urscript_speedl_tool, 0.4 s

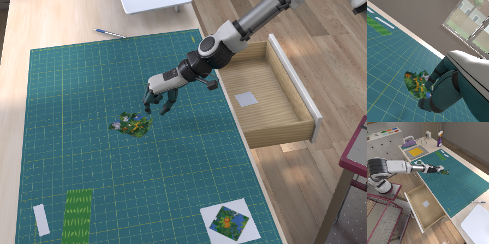R -92 863 901, -29 96 -6, -94 -29 -19, 12, tips 15 27 125, 15 65 125, 7 44 75, -10 41 66. Camera 1832, -1 71 70, 100 2 0

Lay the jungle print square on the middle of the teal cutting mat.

speedl(in_tool([0.001, 0.004, -0.006, 0.01, -0.01, 0.01]), a=5)
rq_move(222)
set_thumb([0.000, 0.000, 0.000])
set_index([0.000, 0.000, 0.000])
set_middle([0.000, 0.000, 0.000])
set_ring([0.000, 0.000, 0.000])
